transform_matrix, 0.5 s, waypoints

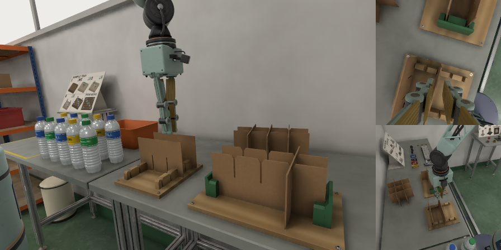R 470 -409 185, 0 -1 -100, -99 -15 0, 20. Camera -53 -844 325, 80 56 -20, 56 -83 -7
matrix: 0.147 -0.989 0.000 0.470 -0.989 -0.147 -0.015 -0.409 0.015 0.002 -1.000 0.185; gripper: 0.020

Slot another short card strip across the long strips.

matrix: 0.009 -1.000 -0.002 0.471 -1.000 -0.009 -0.001 -0.351 0.001 0.002 -1.000 0.163
